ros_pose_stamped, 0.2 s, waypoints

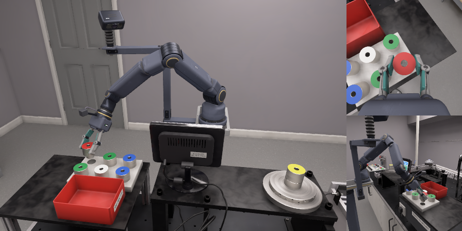R 403 -478 39, 58 -32 -75, -48 -88 0, 49. Camera 1149 -33 565, -89 -13 -43, -14 99 -1
pose: {position: {x: 0.4033, y: -0.4781, z: 0.0394}, orientation: {x: 0.907, y: -0.230, z: 0.341, w: 0.088}}
gripper: {position: 0.0486}

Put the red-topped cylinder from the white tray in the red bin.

pose: {position: {x: 0.4047, y: -0.4777, z: 0.0414}, orientation: {x: 0.907, y: -0.230, z: 0.341, w: 0.089}}
gripper: {position: 0.0365}
